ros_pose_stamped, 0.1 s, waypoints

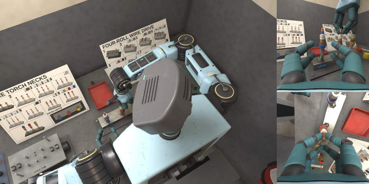R 358 16 175, 1 0 -100, 96 26 1, 3, tips 19 -8 130, 19 12 131, -19 6 130, -19 -4 130. L 290 151 120, 90 -38 22, -39 -92 0, 42, tips 19 29 131, 19 -30 132, -19 -29 131, -19 29 131. Base. Camera -88 165 1079, 45 -23 -86, -49 -87 -2
right_pose: {position: {x: 0.3584, y: 0.0160, z: 0.1751}, orientation: {x: 0.607, y: 0.795, z: 0.002, w: 0.003}}
right_gripper: {position: 0.0034}
right_thumb: {thumb_x: 0.0189, thumb_y: -0.0077, thumb_z: 0.1304}
right_index: {index_x: 0.0186, index_y: 0.0120, index_z: 0.1311}
right_middle: {middle_x: -0.0186, middle_y: 0.0062, middle_z: 0.1304}
right_ring: {ring_x: -0.0186, ring_y: -0.0042, ring_z: 0.1303}
left_pose: {position: {x: 0.2899, y: 0.1510, z: 0.1197}, orientation: {x: 0.613, y: -0.124, z: 0.765, w: 0.155}}
left_gripper: {position: 0.0422}
left_thumb: {thumb_x: 0.0186, thumb_y: 0.0288, thumb_z: 0.1311}
left_index: {index_x: 0.0186, index_y: -0.0296, index_z: 0.1315}
left_middle: {middle_x: -0.0186, middle_y: -0.0286, middle_z: 0.1314}
left_ring: {ring_x: -0.0186, ring_y: 0.0289, ring_z: 0.1311}
base: {forward: 0.0000, left: 0.0000, turn_left: 0.000}

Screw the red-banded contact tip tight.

right_pose: {position: {x: 0.3522, y: 0.0161, z: 0.1757}, orientation: {x: 0.715, y: 0.699, z: 0.000, w: 0.002}}
right_gripper: {position: 0.0000}
right_thumb: {thumb_x: 0.0189, thumb_y: 0.0062, thumb_z: 0.1236}
right_index: {index_x: 0.0186, index_y: -0.0107, index_z: 0.1192}
right_middle: {middle_x: -0.0186, middle_y: -0.0140, middle_z: 0.1190}
right_ring: {ring_x: -0.0186, ring_y: 0.0157, ring_z: 0.1181}
left_pose: {position: {x: 0.2901, y: 0.1514, z: 0.1195}, orientation: {x: 0.613, y: -0.124, z: 0.765, w: 0.155}}
left_gripper: {position: 0.0419}
left_index: {index_x: 0.0186, index_y: -0.0292, index_z: 0.1315}
left_middle: {middle_x: -0.0186, middle_y: -0.0284, middle_z: 0.1311}
left_ring: {ring_x: -0.0186, ring_y: 0.0292, ring_z: 0.1311}
base: {forward: 0.0000, left: 0.0001, turn_left: 0.000}
